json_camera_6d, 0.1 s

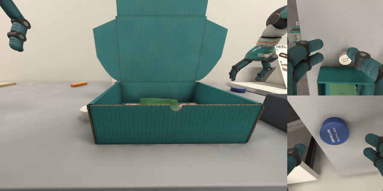R 514 -92 484, 9 78 62, -97 -8 25, 88, tips 0 -53 146, 12 52 147, -12 51 146. L -271 -103 177, 0 95 32, 0 -32 95, 35, tips 0 26 146, 12 -25 146, -12 -25 147. Base. Head 0 19. Camera 152, 0 -95 -32
{"right": {"position": [0.514, -0.092, 0.484], "rotation": [-0.241, 0.619, -0.748, -0.966, -0.079, 0.245], "gripper": 0.088, "thumb": [0.000, -0.053, 0.146], "index": [0.012, 0.052, 0.147], "middle": [-0.012, 0.051, 0.146]}, "left": {"position": [-0.271, -0.103, 0.177], "rotation": [-1.000, -0.001, 0.002, 0.003, -0.324, 0.946], "gripper": 0.035, "thumb": [0.000, 0.026, 0.146], "index": [0.012, -0.025, 0.146], "middle": [-0.012, -0.025, 0.147]}, "base": [0.000, 0.000, 0.000], "head": [0.000, 0.331]}

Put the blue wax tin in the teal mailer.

{"right": {"position": [0.518, -0.063, 0.505], "rotation": [-0.240, 0.618, -0.749, -0.966, -0.078, 0.245], "gripper": 0.088, "thumb": [0.000, -0.054, 0.146], "index": [0.012, 0.052, 0.147], "middle": [-0.012, 0.052, 0.146]}, "left": {"position": [-0.271, -0.103, 0.177], "rotation": [-1.000, -0.002, 0.002, 0.003, -0.324, 0.946], "gripper": 0.035, "thumb": [0.000, 0.026, 0.146], "index": [0.012, -0.026, 0.146], "middle": [-0.012, -0.025, 0.146]}, "base": [0.000, 0.000, 0.000], "head": [0.002, 0.331]}
